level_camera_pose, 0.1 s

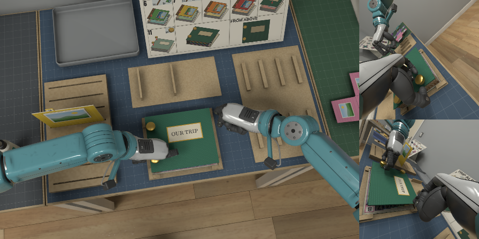R 109 898 267, -33 94 9, -80 -33 51, 0, tips 21 44 80, 18 46 124, 6 43 74. L -65 933 181, 0 100 0, -98 0 -18, 27, tips 16 -18 106, 16 -76 108, 6 -44 74. Base. Camera 979, 0 95 30, 100 0 0
R527724317467594509420467551000t500500500i500500500m500500500 L484733295500600500402500482027t500500500i500500500m500500500 B500500500

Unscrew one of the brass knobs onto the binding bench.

Rt500500501i500501501 L484733295500600500402500518027t500501501i500499500m500500499
